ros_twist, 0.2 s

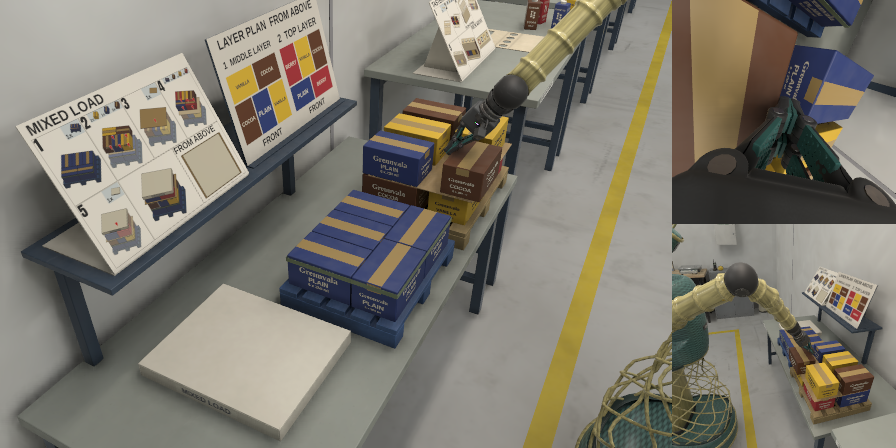R 847 -44 260, 57 13 -81, 79 18 59, 0. Base. Camera 65 1311 1040, 55 -61 -56, -74 -67 0

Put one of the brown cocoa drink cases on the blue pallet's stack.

twist: {linear: {x: -0.004, y: -0.004, z: 0.003}, angular: {x: -0.02, y: -0.01, z: 0.00}}
gripper: {position: 0.000}
cmd_vel: {linear: {x: 0.000, y: 0.000}, angular: {z: 0.00}}
